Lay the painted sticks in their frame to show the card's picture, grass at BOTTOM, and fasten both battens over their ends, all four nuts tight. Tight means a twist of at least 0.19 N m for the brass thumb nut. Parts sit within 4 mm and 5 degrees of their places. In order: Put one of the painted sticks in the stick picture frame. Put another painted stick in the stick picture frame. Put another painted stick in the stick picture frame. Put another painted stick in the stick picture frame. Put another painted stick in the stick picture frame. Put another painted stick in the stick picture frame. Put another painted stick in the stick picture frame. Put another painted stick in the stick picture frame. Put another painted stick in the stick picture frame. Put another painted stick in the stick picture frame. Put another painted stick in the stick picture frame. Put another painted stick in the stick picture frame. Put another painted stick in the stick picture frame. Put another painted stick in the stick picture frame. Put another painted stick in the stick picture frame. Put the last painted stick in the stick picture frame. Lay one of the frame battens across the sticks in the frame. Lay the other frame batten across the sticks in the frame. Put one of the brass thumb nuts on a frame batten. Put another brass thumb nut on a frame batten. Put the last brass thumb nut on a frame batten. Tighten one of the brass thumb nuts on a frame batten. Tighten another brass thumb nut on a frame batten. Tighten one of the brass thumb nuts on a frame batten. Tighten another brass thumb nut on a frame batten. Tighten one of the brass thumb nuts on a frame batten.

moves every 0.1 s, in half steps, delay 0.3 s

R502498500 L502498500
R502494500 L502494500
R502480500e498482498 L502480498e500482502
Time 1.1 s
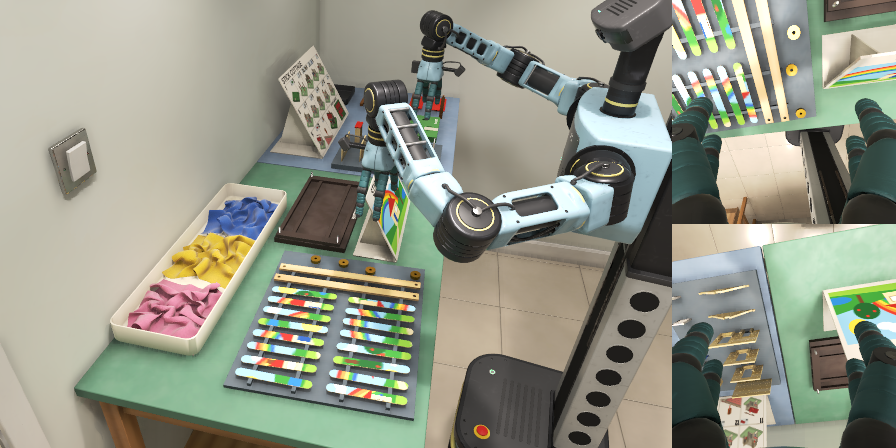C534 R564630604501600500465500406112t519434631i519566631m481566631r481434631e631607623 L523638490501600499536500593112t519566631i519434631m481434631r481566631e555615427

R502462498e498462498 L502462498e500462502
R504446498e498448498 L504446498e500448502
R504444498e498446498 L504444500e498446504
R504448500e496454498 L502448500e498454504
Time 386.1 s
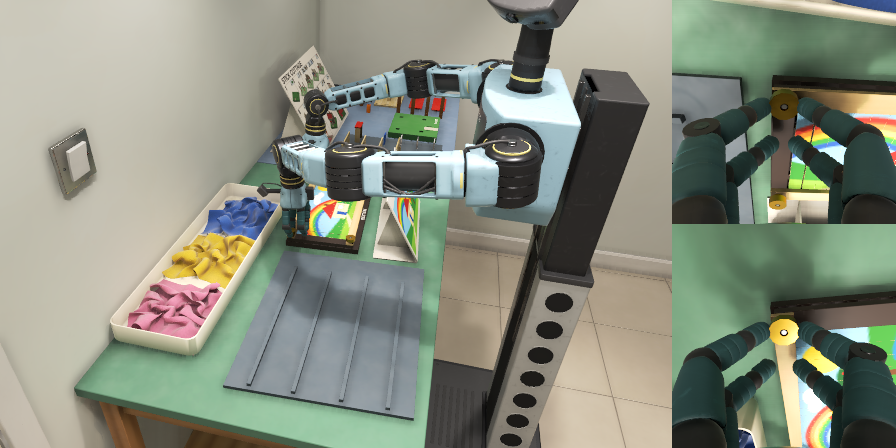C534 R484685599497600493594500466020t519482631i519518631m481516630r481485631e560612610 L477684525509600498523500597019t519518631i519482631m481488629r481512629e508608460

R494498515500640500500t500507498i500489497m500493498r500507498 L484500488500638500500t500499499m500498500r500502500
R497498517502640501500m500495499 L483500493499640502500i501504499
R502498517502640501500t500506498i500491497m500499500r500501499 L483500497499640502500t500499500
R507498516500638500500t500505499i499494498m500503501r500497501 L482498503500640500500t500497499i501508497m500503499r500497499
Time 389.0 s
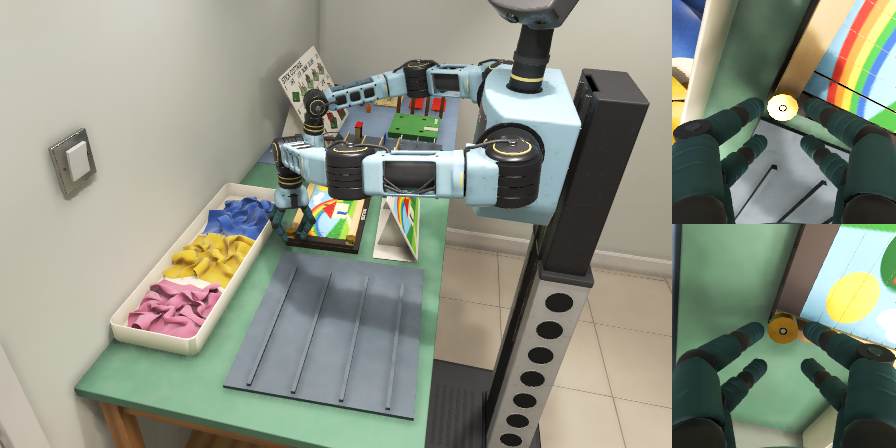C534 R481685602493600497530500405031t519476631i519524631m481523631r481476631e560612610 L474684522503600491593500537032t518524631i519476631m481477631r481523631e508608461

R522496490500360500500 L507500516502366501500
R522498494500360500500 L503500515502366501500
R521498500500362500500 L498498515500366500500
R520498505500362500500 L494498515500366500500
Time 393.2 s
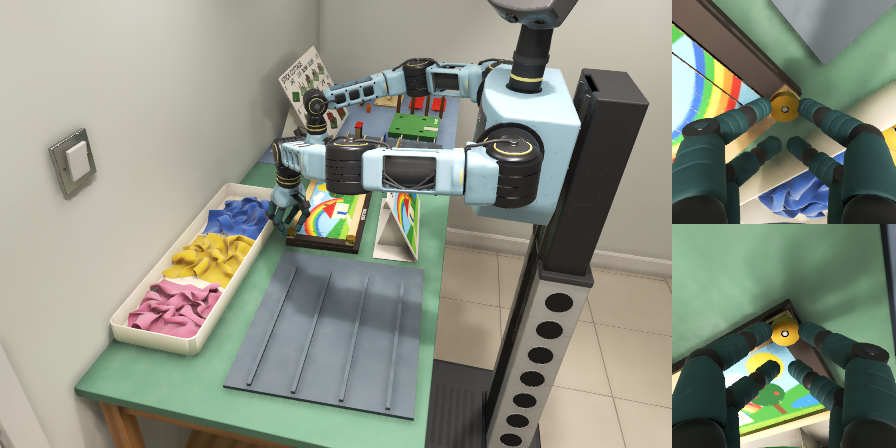C534 R488684600506600495571500571020t518483631i519520631m481512629r481488629e560611610 L471684529496600508412500452020t519518631i519483631m481490629r481511629e508606461

R482498499500636500500t500503499i500492497m500499499r500501499 L520500493500626500500r500503500
R482498503500636500500 L519498490500626500500m500498500
R483498506502636501500t500504499i500492498m500498500r500502500 L519498488500626500500t500496499i500504499m500501500r500499500
R485498510502632501500m500497500r500502500e495496497 L516498484500624500500t500493498i500507498m500505499r500495499
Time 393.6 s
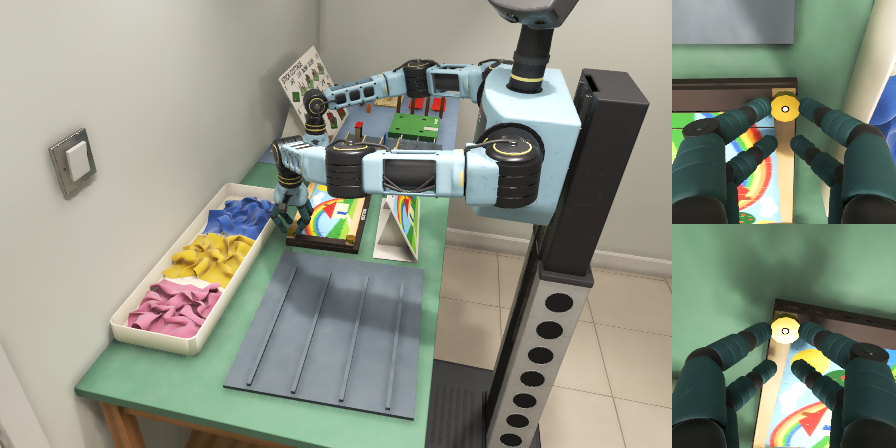C534 R485684599500600492600500493020t518483631i519519631m481514630r481486630e560612610 L474684529503600509404500529020t519519631i519483631m481486630r481514630e508607460

R490498510502614501500t500505499i500490497m500496500r500504500 L512498484500606500500t500492498i500510497m500507498r500493498
R493498508499588502500t500504499i500491498m500498500r500502500 L510500487500584500500t500493498i500509497
R497498505499554502500t500503499i500493498m500501500r500500501 L508500491500550500500t500494498i500507498m500502499r500498499
Rt500502500i500495499m500503501r500497501 Lt499496499i500506499m500498501r500502501
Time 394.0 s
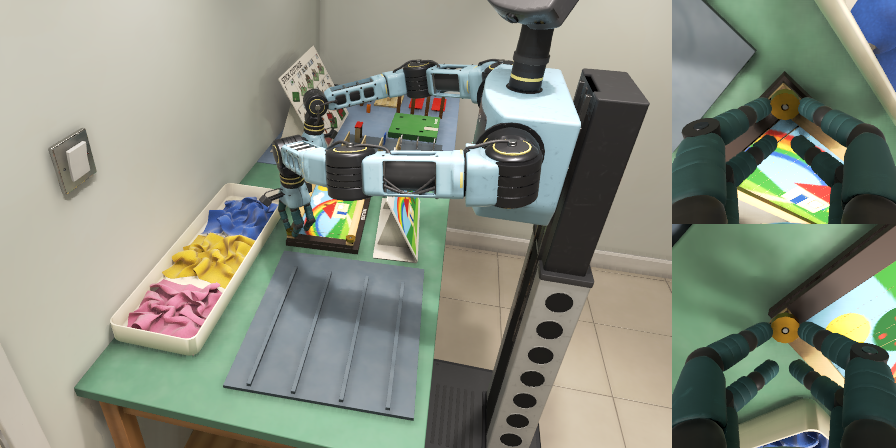C534 R482684601495600495569500427019t518483631i519519631m481512629r481487629e560612610 L476684528507600505445500583020t519519631i519483631m481486630r481514630e508608460

Ri500496499m500504501r500496501 L504498498501506498500t499497499i500504499m500496501r500504501
Rt500501500i500497499m500504501r500496501 Lt499498499i500503499m500495501r500505501
Lm500496501r500504501
Rm500503501r500497501 Li501503499m500497501r500503501
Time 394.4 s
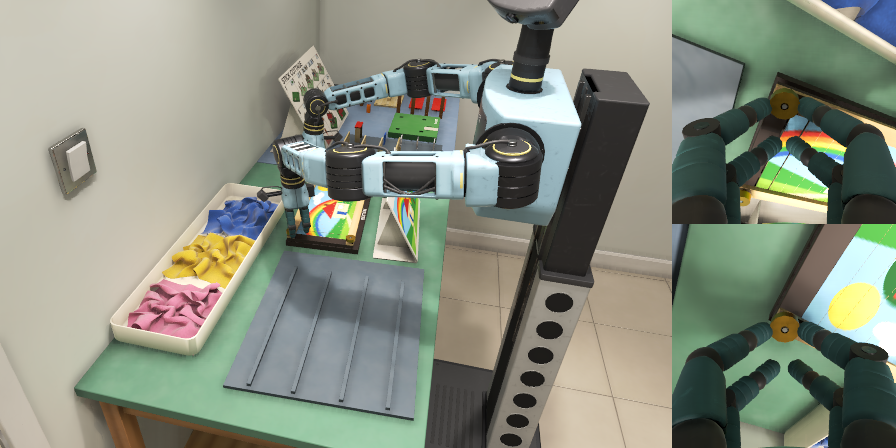C534 R481684602492600497533500406020t518483631i519519631m481512629r481488630e560612610 L477684527509600501481500598019t519518631i519483631m481490629r481510629e508608460

R501498498500504500500i500498500 L502498497500504500500t500495499i501507498m500502500r500498500
R502498501500526500500 L502498492500526500500t500493498i501510497m500506498r500494498
R500498504500552500500 L502498489500552500500t500492498r500493498
R500498507500570500500m500501500r500499500 L499498486501570503500t500493498i501509497r500496498
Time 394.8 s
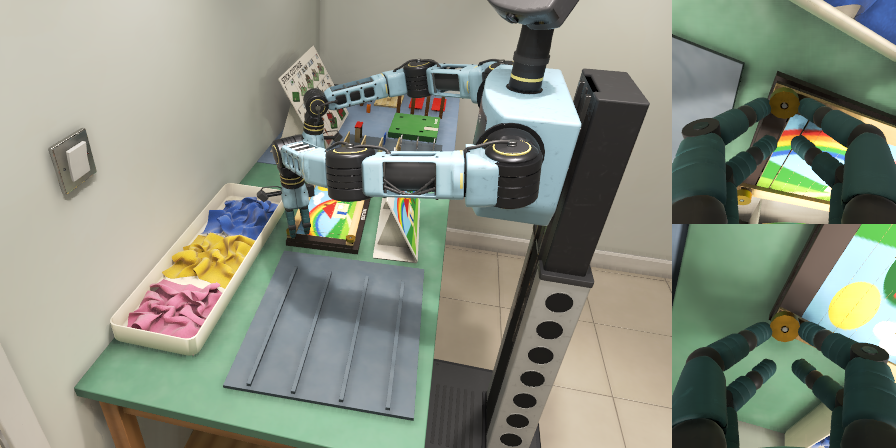C534 R480684602492600497533500406021t518483632i519519631m481515630r481485630e560612610 L477684527509600502481500598020t519519631i519482631m481486630r481514630e508609460

R502498508500572500500t500501499 L499498486501570503500t500496499i501505498m500498501r500502501
R504498505500550500500 L499498490500550500500i501506498m500496501r500504501
Lt500497500i501505499m500495502r500505502
Rt500501500i500500499 Lt500498499m500496501r500504501
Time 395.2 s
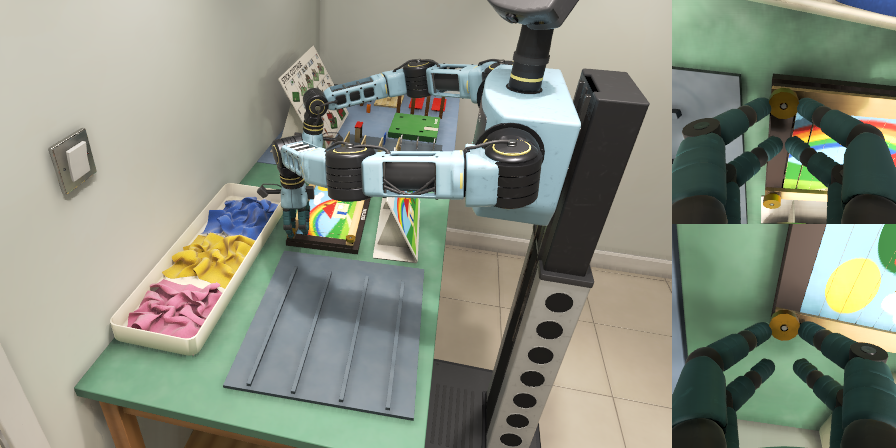C534 R480684603492600499508500400021t518483632i519519632m481516631r481484631e560612610 L477684526509600499508500600019t519518631i519482631m481491628r481509628e508609460

R502498497501502498500t500499500i500501500m500501500r500499500 Li501505499
Rt500497500i500504500m500503500r500497500 Li501504499m500498501r500502501
Rt500495500i500506500m500505500r500495500 Li501504499
R501498498t500495500i500504500m500506500r500494500 L499498497t500496499i501508497m500502499r500497499
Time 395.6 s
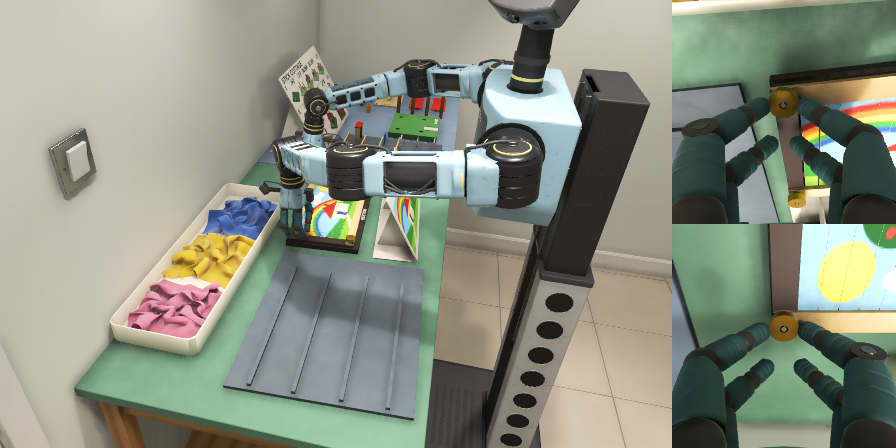C534 R481684605492600501486500401022t518481631i519519631m481517631r481483631e560612610 L477684525509600497529500596020t519518631i519481632m481487630r481513630e508609461

Rt500497500 Lt500495499i501509497m500504499r500495499
Li501509497m500505498
R502498497500494500500 Li501509497m500503499
R502496492501466503500t501501500 Li501507498m500501500r500501500
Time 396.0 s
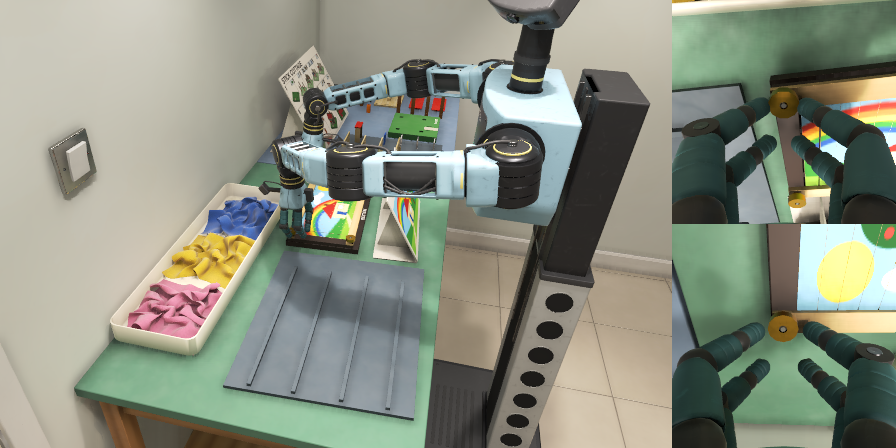C534 R481684604493600501485500401031t518476632i519524631m481521631r481478631e560612610 L477684524509600497529500596020t519518631i519482631m481486630r481514630e508609461

R503496488501432503500 Lt499497499i501506498m500498500r500503500
R505496484501400503500 Lt500498499i501505498m500496501
R507496483499380502500 Li501504499r500504501
R510496483498372503500 Li501504499
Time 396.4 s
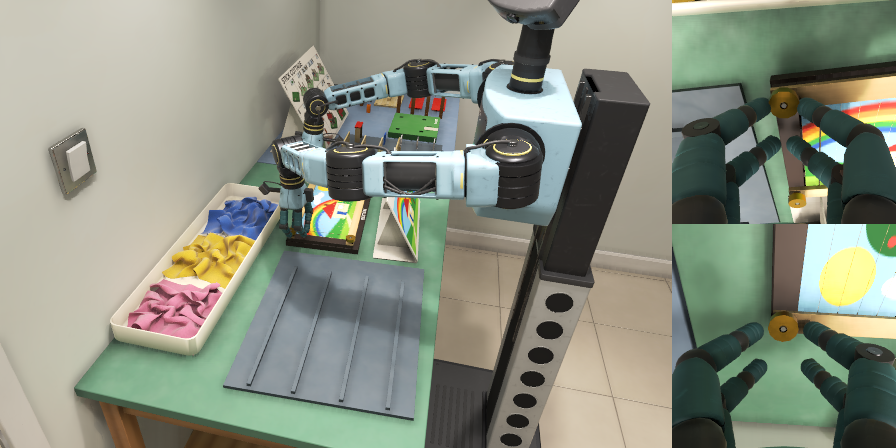C534 R481684604492600500497500400031t518476631i519524631m481523631r481476631e560612610 L477684524509600497530500596020t519518631i519482631m481490629r481511629e508609461

R514498483498368503500 Lt500495499i501508498m500502500r500498500
R516500484496366502500 Lt500493498i501511496m500505498r500494498
R519500488497366501500 Li501512496m500506498
R518498492497366501500 Li501510497m500504499
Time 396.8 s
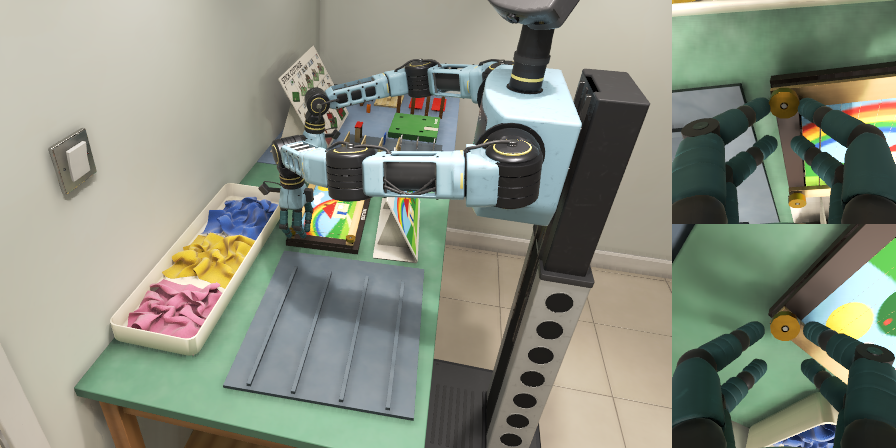C534 R482683601492600494566500424031t519477631i519524631m481523631r481476631e561612610 L477684524509600497530500596021t519518631i519482631m481486630r481514630e508609461

R521496496497370501500 Lt500496499i501508497m500500501r500501500
R519498499497380501500 Li502507498m500497501r500503501
R515502502498398499500 Lt500497499i502505498m500496501r500505501
R511504502498434499500 Lt500498500i502504499m500495501r500505502
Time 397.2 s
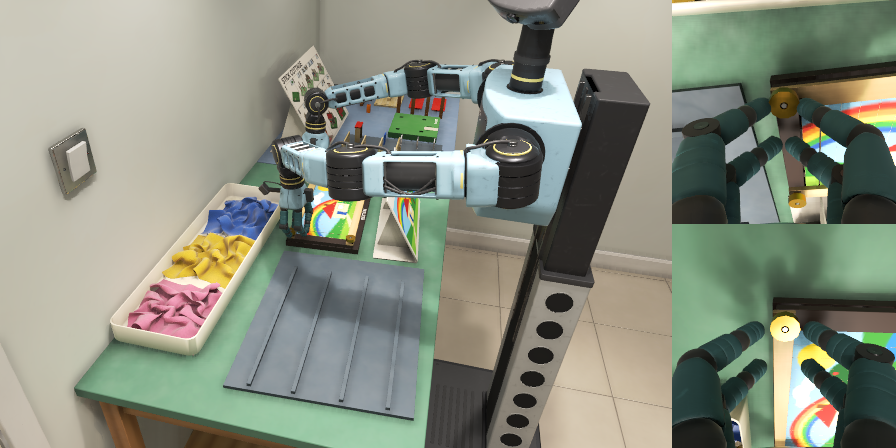C534 R485684599500599488600500499031t519477631i519524631m481523631r481476631e561612610 L477684524509600497530500596019t519518631i519482631m481491628r481509628e508609461

Li501504499
R503502499500492500500 Lt500497499i502506498m500499500r500501500
R501500498 Li502506498r500499500
Li502506498r500499500
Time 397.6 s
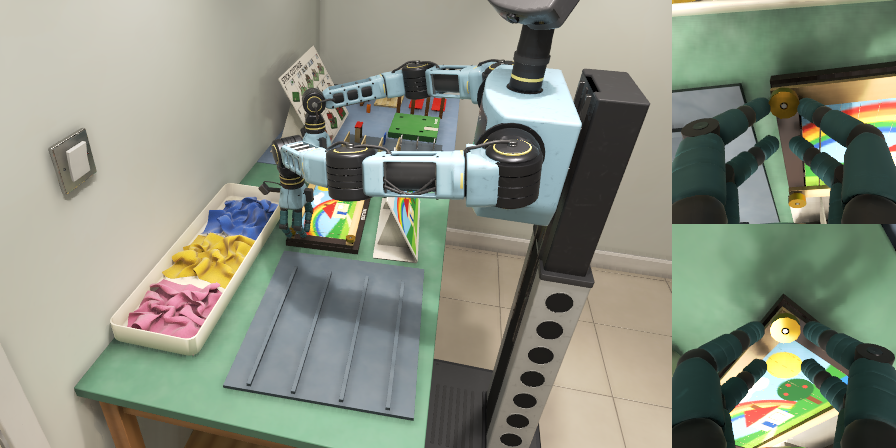C534 R488684599507599488585500553031t519477631i519524631m481523631r481476631e559613609 L477684524509600497530500596021t519518631i519482631m481487630r481513630e508609461

Li502506498r500499500
Lt500496499i502508498m500502500r500498500
Lt500494499i502510497m500504499r500496499
R501500498 Lt500490497i502516494m500510496r500490496
R501502498t500506500i500494500m500495501r500506501 Lt500488495i502520492m500513494r500488494
Ri500489500m500489501r500511501 Lt500489496i502518493m500509496r500492496
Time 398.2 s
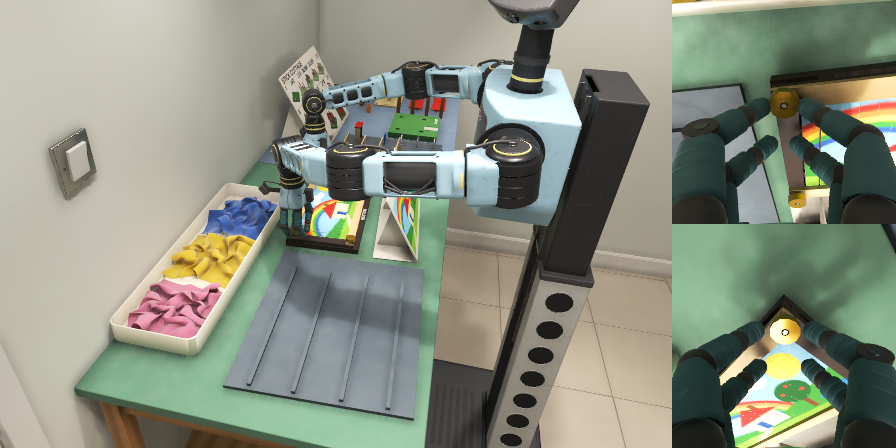C534 R488684599507599489584500554031t519477631i519524631m481523631r481476631e559613608 L477684524509600497530500596020t519518631i519482631m481487629r481512630e508609461

Rt500506500i500492500m500490500r500510500 Lt500491497i502515494m500503499r500497499
Rt500506500i500499500m500494500 Lt500493498i502514495m500501500r500499500
R501498498t500505498i500492497m500494497r500506497 Li502513495
Rt500513495i500479491m500484492r500517492 Lt500493498i502512496m500501500r500500499
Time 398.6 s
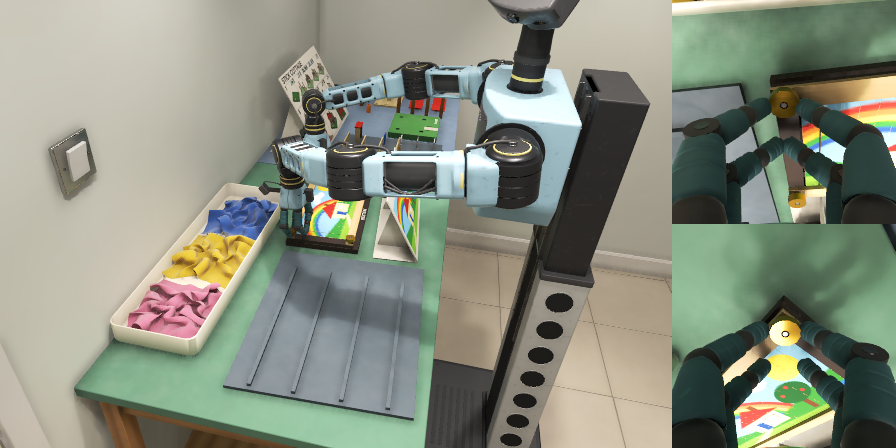C534 R488685599507599489584500554022t519481631i519519632m481518632r481482632e559613608 L477684524509600497530500596018t518517630i519483631m481494627r481506627e508609461

Rt500518491i500469484m500475486r500525486 Lt500494498i502511496m500499500r500501500
Ri500471486m500480489r500520489 Li502511496
Ri500471486r500516491 Li502511496
Li502511496
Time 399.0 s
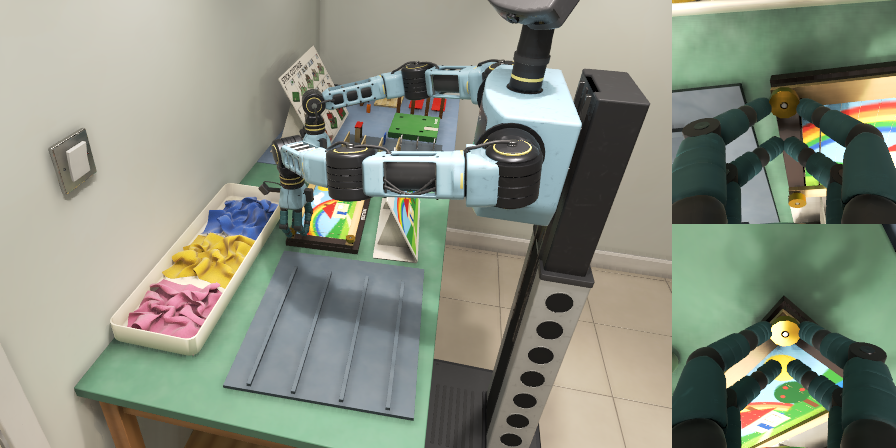C534 R488685599507599489584500554018t519484631i519518631m481507628r481493628e559613608 L477684524509600497530500596019t518517631i519483631m481493628r481507628e508609461

R501498498500502500500t499518492i500470485m500484491r500517491 Lt500493498i502512496m500501500r500499500
R499498497500518500500 Li502512496
R498498496500536500500 Li502513495r500498499
R496498495500548500500 Li502512496
R494498494500550500500e502494501 Li502512496r500499500
R494498494502552501500 Li502511496
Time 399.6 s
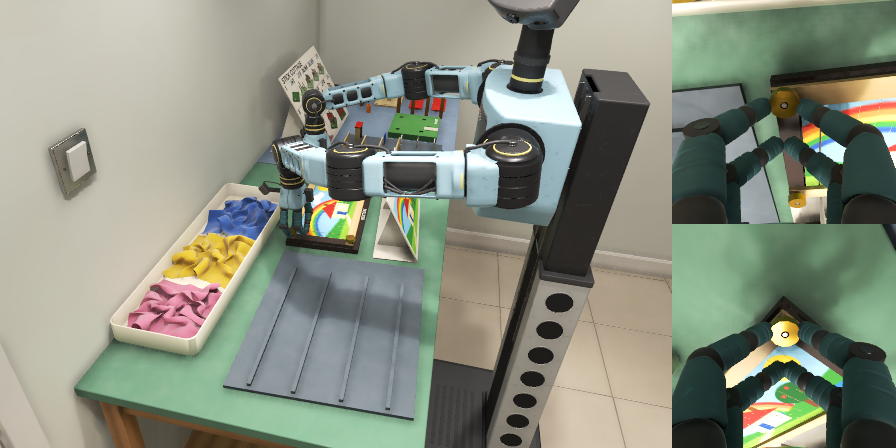C534 R487685599507599488586500551017t518485630i519518631m481506627r481495627e559613608 L477684524509600497530500596019t518517631i519483631m481493628r481508628e508609461

R496498495502552501500t501517493i500471486r500516491 Lt500494498i501511496r500501500
R496498495500552500500 Li501511496m500499500
R495498497500550500500 Li501511496r500501500
R498498496500534500500 Li501511496
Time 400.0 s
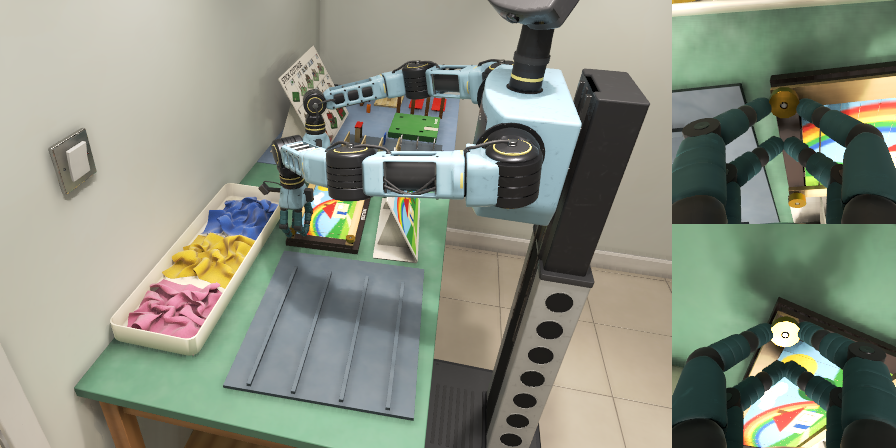C534 R486685599503599487597500522017t518485630i519518631m481506627r481495628e559612609 L477684524509600497530500596019t518517631i519482631m481493628r481507628e508609461

Li501512496m500501500r500499500
Ri499472487m500485492r500515492 Lt500493498i501513496
Li501513495m500502499r500498499
Ri499473487 Li501513495
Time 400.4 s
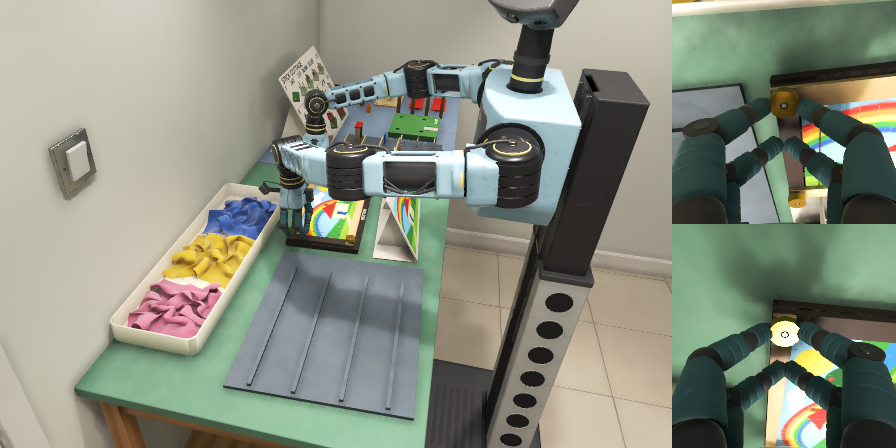C534 R485685599499599487600500493017t518484631i519517631m481506627r481495628e560612610 L477684524509600497530500596019t518517631i519482631m481492628r481508628e508609461

R501498498500504500500t501517493i499473487 Lt500494498i501512496r500499500
R499498497500522500500i499473487 Li501511496m500499500r500501500
R497498498500540500500i499473487
R494498499500554500500
R493498500500554500500i499473487r500514492 Lt500493498i501512496m500501500r500499500
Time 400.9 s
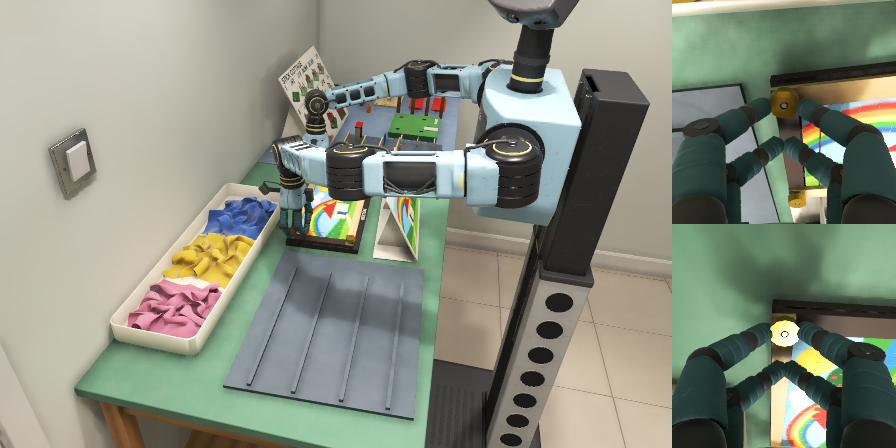C534 R485685599499599487600500491017t518484631i519517631m481506627r481495628e560612610 L477684524509600497530500596019t518517631i519483631m481493627r481507627e508609461

R496498500500538500500i499473487 Li501513495m500502499r500498499
R498498499500520500500i499473487 Lt500492497i501514495m500503499r500497499
Ri499473487 Li501513495
Ri498473487 Li501513496m500502500r500499500
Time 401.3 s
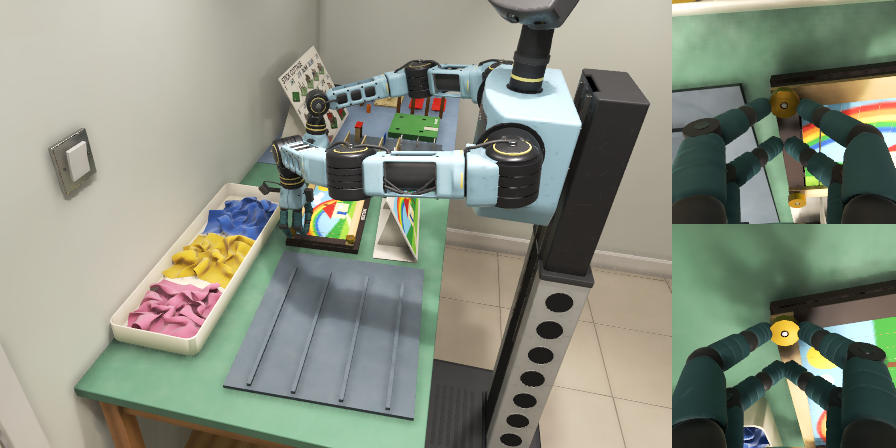C534 R483685599495599488593500464017t518484631i519517631m481506627r481495628e561612610 L477684524509600497530500596019t518517631i519483631m481492628r481508628e508609461

Ri498473487
R501498498502504501500i498473487
R498498499502522501500i498473487 Lt500493498i501513495m500501500
R496498500500540500500i498473487
R495498501500554500500i498473487 Lt501494498i501512496m500499500r500499500
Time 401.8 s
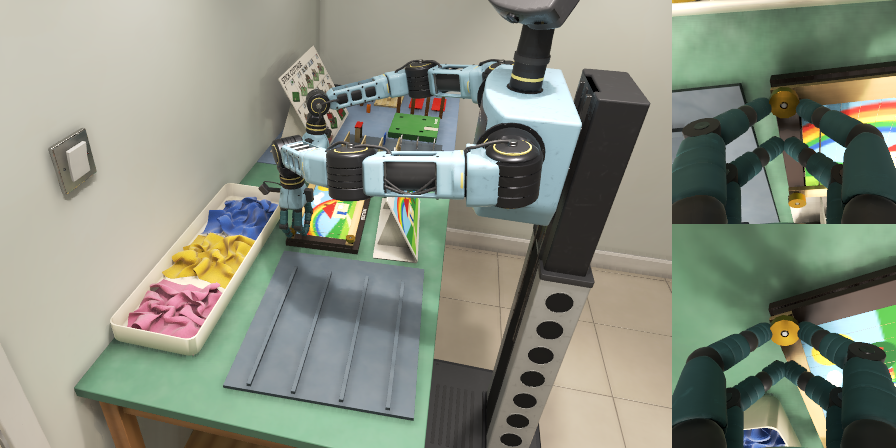C534 R483685600494599488590500456017t518484631i519518631m481506627r481495628e561612611 L477684524509600497530500596019t518517631i519483631m481493628r481507628e508609461

R494498503500556500500t501517493i498473487 Li501511496r500501500
R496498502500540500500i498473487 Lt500495498i501510496m500499500
Ri498473487 Li501510496m500499500
Rt501516493i498474488m500486493 Lt500492497i501511496m500501499r500499499
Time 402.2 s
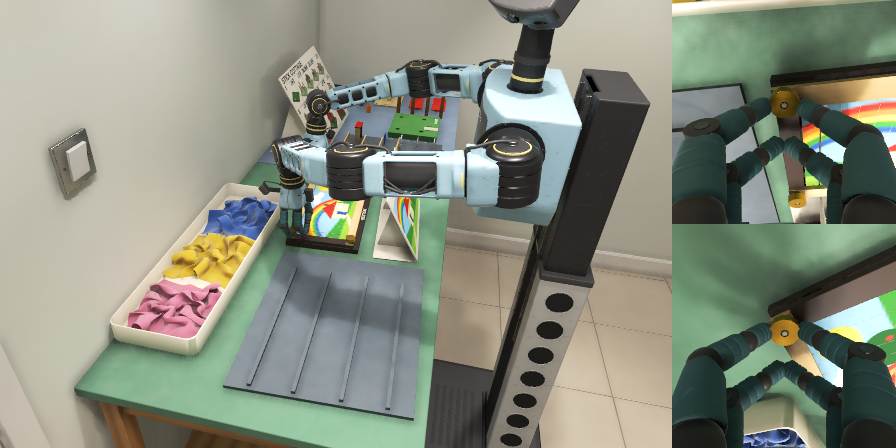C534 R483685600493599489582500443018t518484631i519518631m481506627r481495628e562612611 L477684524509600497530500596019t518517631i519483631m481493628r481508628e508609461

Ri498474488 Lt500490497i501513495m500503498r500496498
R504498500502500501500t501515494i498475489r500513493 Lt500489496i501515494m500506497r500494497
Ri497475489m500487493 Lt500488496i501516493m500506497
Ri497475489 Lr500495498
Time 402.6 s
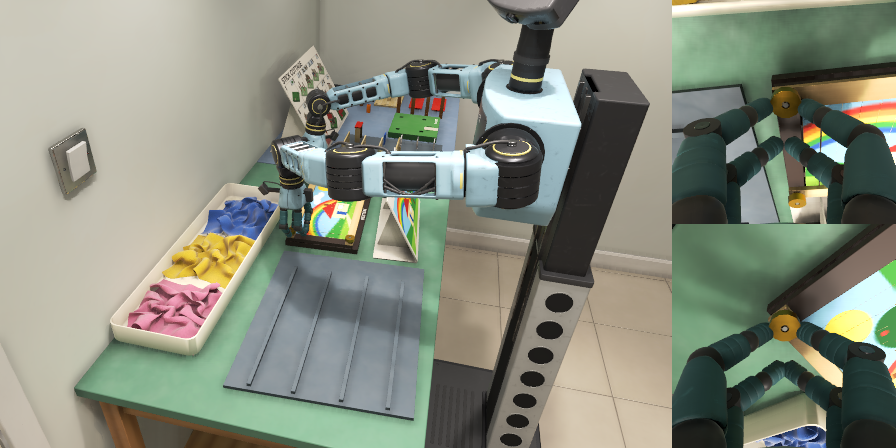C534 R481685600491599491568499427016t518485631i519517631m481506628r481495628e562612611 L477684524509600497529500596019t518518631i519484631m481492628r481508628e508609461

Ri497476489 Lm500505498
Rt500511496i498481493m500490495r500509495 Lt500491498i500512496m500504499r500496499
Rt500504499i499494498m500497499r500503499 Lt500497499i500504499m500501500r500499500
Rt500499500i500501500m500501500r500499500 Lt500501500i500499500m500499500r500501500
Rt500497500i500503500m500503500r500497500 Lt500503500i500497500m500497500r500503500
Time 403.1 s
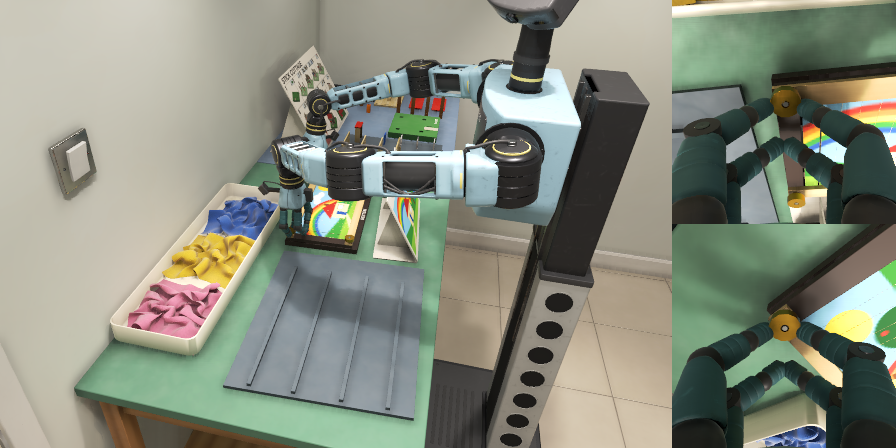C534 R482685600490599491568500427016t518485631i519517631m481506628r481495628e562612611 L477684525509600497529500596018t518518631i519484631m481494627r481507627e508609461

Rt500495500i500505500m500505500r500495500 Lt500505500i500495500m500495500r500505500
Rt500492500i500507500m500512502r500487502 Lt500505500i500493500m500489502r500511502
Rm500513502r500487502 Li500495500m500488503r500512503
Rt500497500i500502500m500511502r500488502 Lt500501500m500489503r500511503
Ri500499500m500507502 Lt500499500m500492502
Rm500504501r500496501 Lr500504501
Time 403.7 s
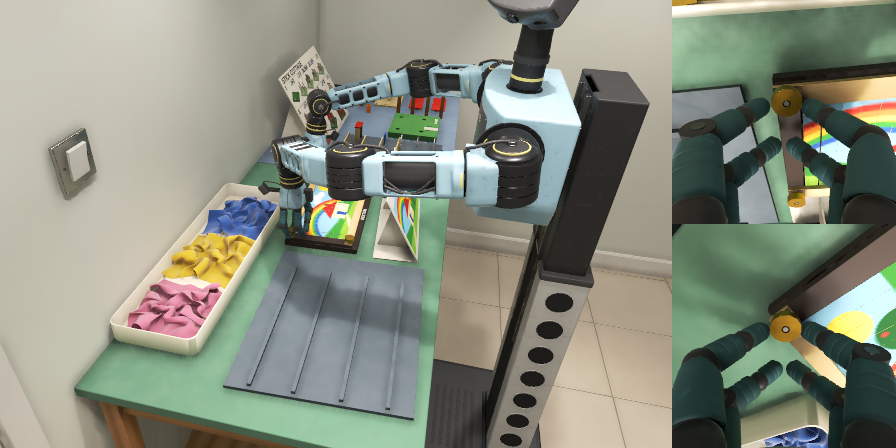C534 R482685601490599491568500427027t518479631i519522631m481511628r481489628e562612611 L477684525509600497529500596027t518523631i519480631m481489628r481511628e508608461

R501498498500506500500 L502498497502504501500r500503501
R501496503503536495500r500498501 L500498496502524501500
R500494504505568491500 L499496495500548500500
R499494506505590491500 L496498491500570500500
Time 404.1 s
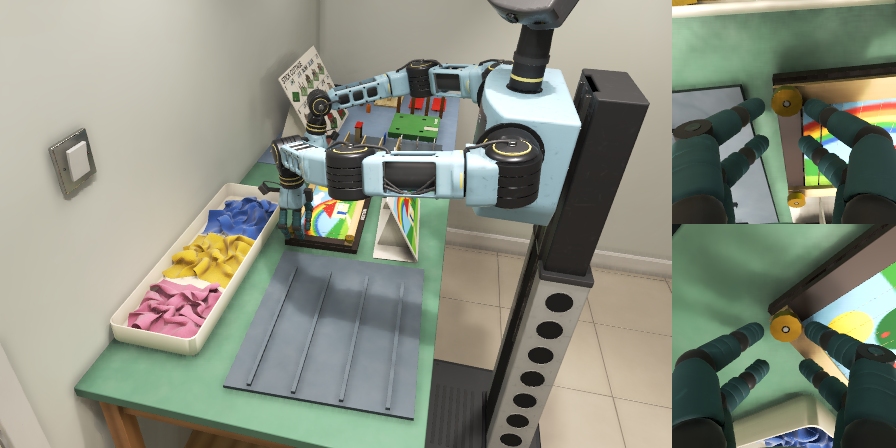C534 R482685601490599491568500427032t518476631i519524631m481522631r481478630e562612611 L477684525509600497529500596031t518524631i519477631m481478631r481522630e508608461

R498498508503592495500t500505500i500494500m500496500r500505500 L495500488500582500500
R499500506501564498500 L495500488500580500500
Rt500505500i500494500m500496500r500506500 L494500490500570500500
Rt501500500i500495500m500496500r500505500 L497502494500546500500
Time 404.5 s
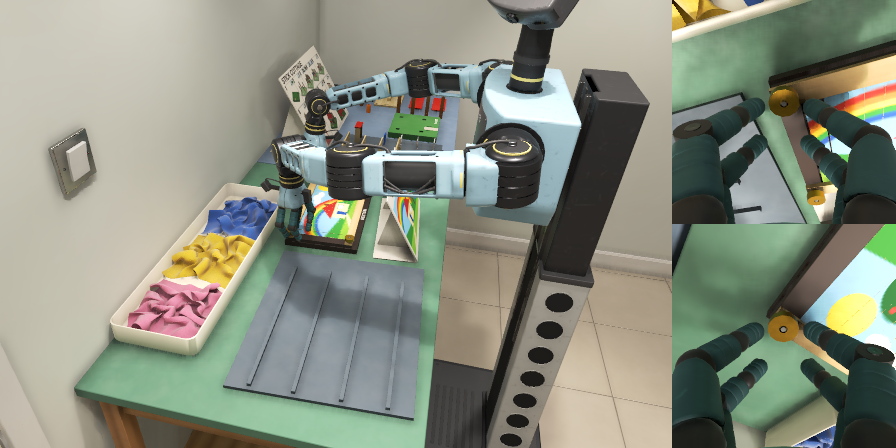C534 R481684602492600496539500408031t518476631i519524631m481523631r481477631e561612611 L476684524508600495552500585031t518523631i519477631m481477631r481523631e508608461

Rt500501499i500498499m500499500r500501499 L498504496
Rt500507497i500490496m500491497r500509496
Rt500511497i500487495m500488496r500512495
Rt500510497i500487495m500488496
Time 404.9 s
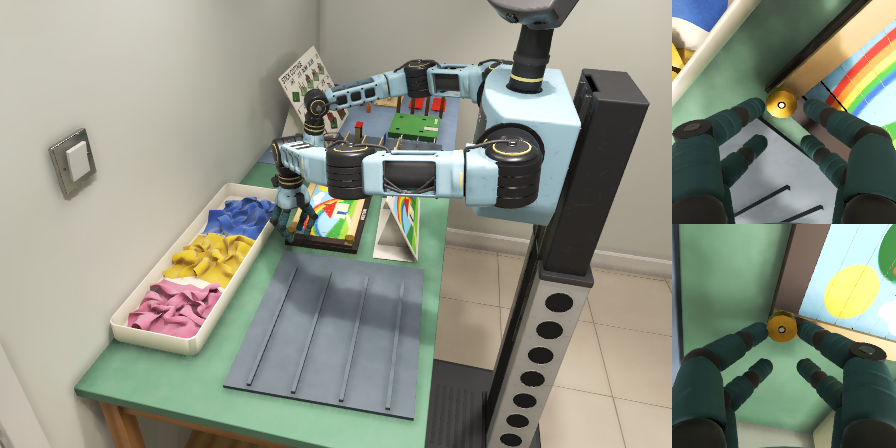C534 R481685603492600499512500401022t518480631i519518631m481519631r481482631e561612610 L475684523505600492584500555031t518523631i519477631m481477631r481523631e508608461

Rt500510497i500486495m500492497r500508497
hold
Rt500509497i500487495m500499499r500502499
Rt500510497i500486495m500497499r500503499
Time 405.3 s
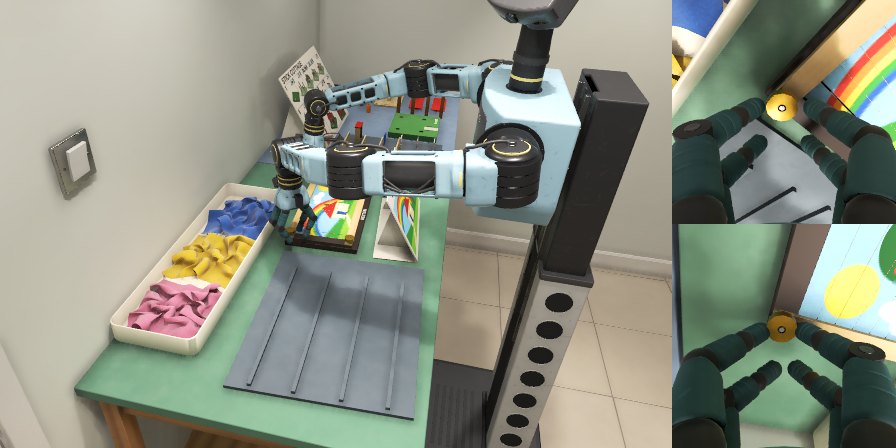C534 R481685603492600499512500401019t518482631i519516631m481509628r481492627e561612610 L475685523505600492585500553031t518523631i519477631m481477631r481523631e508609462

Rt500511496i500484493m500496498r500504498 L505498496
Ri500483493m500495498r500505498
Rt500512496i500482492m500494497r500506497
Rt500513495i500480491m500492496r500508496
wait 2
